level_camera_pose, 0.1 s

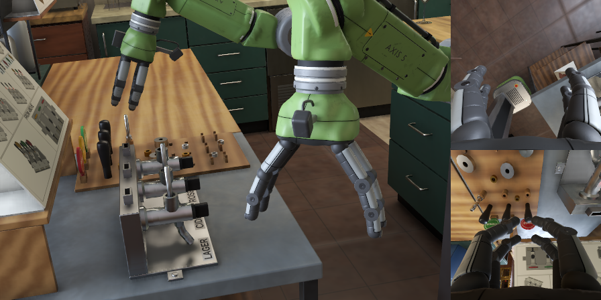R -237 325 1111, -38 92 -8, 18 -2 -98, 18, tips 18 -17 147, 18 17 147, -18 17 147, -18 -17 147. L 84 333 588, -8 98 -18, -92 0 39, 126, tips 18 74 147, 18 -74 147, -18 -74 147, -18 74 147. Base. Camera 501, -3 38 92, 100 7 0
R441581528462592492518498402018t500500500i500500500m500500500r500500500 L521583397492598482408500539126t500500500i500500500m500500500r500500500 B500500500

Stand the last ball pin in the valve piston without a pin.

R436583540462592492518499402018
